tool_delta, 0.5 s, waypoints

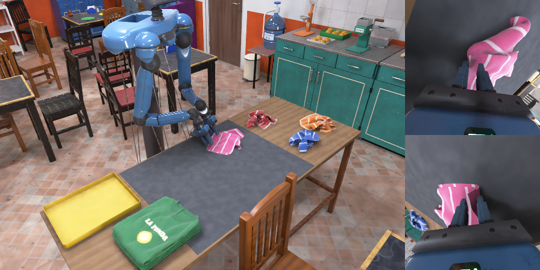R 4 1144 1605, 44 88 -17, -82 47 33, 24. L 48 1146 1717, 43 88 -20, 82 -47 -33, 22. Base. Camera 1981, -2 56 83, 100 3 0

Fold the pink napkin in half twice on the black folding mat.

R500514485500500500500 L499485486
